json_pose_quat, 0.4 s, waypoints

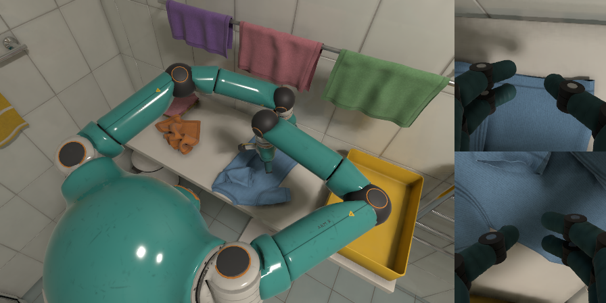R 452 -96 950, 20 -1 -98, 75 64 15, 19, tips 0 -18 146, 12 17 147, -12 17 147. L 625 -70 940, 38 3 -93, 7 -100 -1, 24, tips 0 21 146, 12 -20 146, -12 -20 147. Base. Camera -22 -296 1667, 48 37 -79, 59 -81 -2
{"right": {"position": [0.452, -0.096, 0.950], "rotation": [0.094, 0.423, 0.900, 0.038], "gripper": 0.019, "thumb": [0.000, -0.018, 0.146], "index": [0.012, 0.017, 0.147], "middle": [-0.012, 0.017, 0.147]}, "left": {"position": [0.625, -0.070, 0.940], "rotation": [0.009, -0.981, -0.033, -0.192], "gripper": 0.024, "thumb": [0.000, 0.021, 0.146], "index": [0.012, -0.020, 0.146], "middle": [-0.012, -0.020, 0.147]}, "base": [0.000, 0.000, 0.000]}

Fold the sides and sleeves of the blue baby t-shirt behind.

{"right": {"position": [0.441, -0.127, 0.951], "rotation": [0.059, 0.610, 0.789, 0.039], "gripper": 0.020, "thumb": [0.000, -0.019, 0.146], "index": [0.012, 0.019, 0.147]}, "left": {"position": [0.622, -0.089, 0.939], "rotation": [0.010, -0.982, -0.032, -0.187]}}
